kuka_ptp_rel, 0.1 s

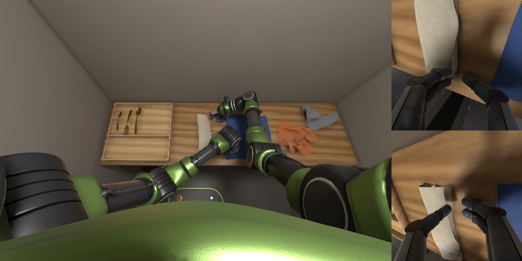R joints 6 21 53 64 -88 73, 566 -116 33, -1 41 -91, 0 -91 -41, 18, tips 0 -18 145, 12 17 147, -12 17 147. L joints -53 12 76 10 -75 141, 354 -115 31, -1 41 -91, 0 -91 -41, 19, tips 0 19 145, 12 -17 146, -12 -17 146. Torso joints 794. Base. Head 0 66. Camera 93 -1 916, 41 0 -91, 0 -100 0

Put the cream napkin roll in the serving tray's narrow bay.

R: PTP_REL {A1 -0.47, A2 -0.98, A3 3.49, A4 -1.84, A5 -0.23, A6 2.52}
L: PTP_REL {A1 0.43, A2 -1.19, A3 2.75, A4 0.96, A5 0.17, A6 -0.52}
